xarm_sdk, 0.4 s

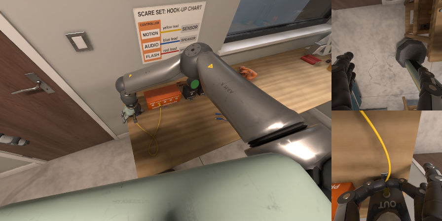R 540 119 48, 18 9 -98, -22 97 5, 0, tips 0 -11 130, 23 79 145, 0 6 132, -23 78 145. L 306 469 337, 0 0 -100, 0 -100 0, 126, tips 0 76 145, 23 -74 147, 0 -74 147, -23 -74 147. Base. Head -10 55. Camera 123 -10 662, 56 -10 -82, -17 -99 0
right.set_servo_cartesian([540.0, 119.5, 47.9, 177.1, 11.3, -168.0])
right.set_gripper_position(0)
right.move_thumb(0.0, -10.6, 129.8)
right.move_index(23.0, 78.9, 145.1)
right.move_middle(0.0, 6.0, 131.8)
right.move_ring(-23.0, 77.9, 145.2)
left.set_servo_cartesian([305.6, 468.7, 337.4, 179.9, 0.1, 0.0])
left.set_gripper_position(850)
left.move_thumb(0.0, 75.7, 144.9)
left.move_index(23.0, -74.1, 146.5)
left.move_middle(0.0, -74.1, 146.5)
left.move_ring(-23.0, -74.1, 146.5)
base.move(0.0, 0.0, 0.0)
head.move(-9.9, 55.1)

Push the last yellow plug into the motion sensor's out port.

right.set_servo_cartesian([549.8, 121.6, 51.4, 177.0, 12.1, -168.1])
right.move_thumb(0.0, 9.4, 113.7)
right.move_index(23.0, 78.5, 145.2)
right.move_middle(0.0, -24.1, 103.7)
right.move_ring(-23.0, 77.4, 144.6)
left.set_servo_cartesian([306.5, 469.0, 336.9, 179.9, 0.1, 0.0])
base.move(0.2, 0.1, 0.0)
